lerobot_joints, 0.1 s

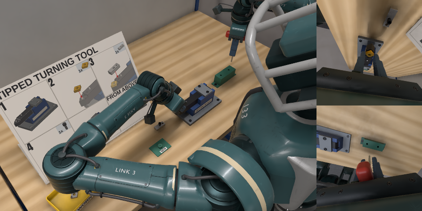R joints 100 64 -79 119 -76 105 -151, 373 -271 160, 0 0 -100, 47 -88 0, 17. L joints 90 42 -89 122 -83 56 -12, 365 8 83, 0 -57 -82, 100 0 0, 22. Torso joints 328. Base. Camera -57 495 785, 49 -46 -74, -68 -73 1
{"right_j1.pos": 100.3, "right_j2.pos": 64.5, "right_j3.pos": -79.2, "right_j4.pos": 118.5, "right_j5.pos": -75.9, "right_j6.pos": 105.4, "right_j7.pos": -151.3, "right_grip.pos": 15, "left_j1.pos": 89.7, "left_j2.pos": 41.5, "left_j3.pos": -89.5, "left_j4.pos": 121.9, "left_j5.pos": -83.3, "left_j6.pos": 56.1, "left_j7.pos": -11.9, "left_grip.pos": 20, "t1.pos": 327.7, "forward.pos": 0.0, "left.pos": 0.0, "turn_left.pos": 0.0}

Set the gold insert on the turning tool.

{"right_j1.pos": 100.3, "right_j2.pos": 64.5, "right_j3.pos": -79.1, "right_j4.pos": 118.5, "right_j5.pos": -75.9, "right_j6.pos": 105.4, "right_j7.pos": -151.4, "right_grip.pos": 0, "left_j1.pos": 89.4, "left_j2.pos": 41.2, "left_j3.pos": -89.8, "left_j4.pos": 121.9, "left_j5.pos": -83.9, "left_j6.pos": 55.8, "left_j7.pos": -11.7, "left_grip.pos": 0, "t1.pos": 327.7, "forward.pos": 0.0, "left.pos": 0.0, "turn_left.pos": 0.0}
